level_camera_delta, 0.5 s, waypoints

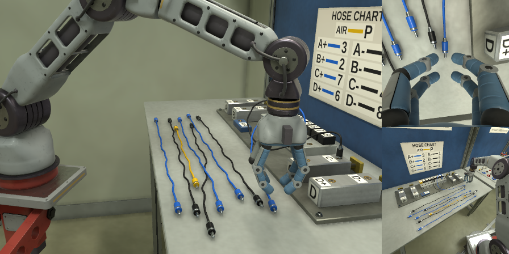R 176 328 628, 1 100 0, 100 -1 -1, 20, tips 18 -18 146, 18 18 146, -18 18 147, -18 -18 146. Base. Camera 402, 0 32 95, 100 0 0

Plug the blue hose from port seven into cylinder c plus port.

R505551539502501500501t500500500i500500500m500500500r500500500 B500500500
